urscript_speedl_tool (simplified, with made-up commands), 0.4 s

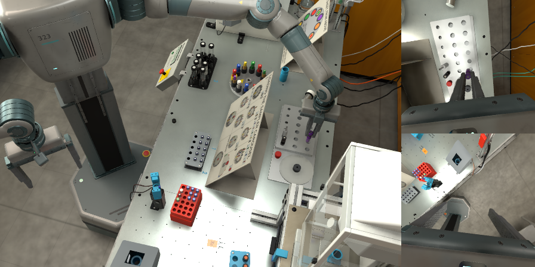R -411 950 504, 0 100 0, -90 0 -44, 128. L 417 1227 821, 0 100 0, 96 0 -27, 15. Base. Camera 2254, 0 83 56, 100 0 0

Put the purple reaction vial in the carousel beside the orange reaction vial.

right: speedl(in_tool([-0.001, 0.000, 0.000, 0.00, 0.00, 0.00]), a=5)
right: rq_move(0)
left: speedl(in_tool([0.174, -0.137, -0.057, 0.00, 0.00, 0.00]), a=5)
left: rq_move(254)
set_base([0.000, 0.000, 0.000])
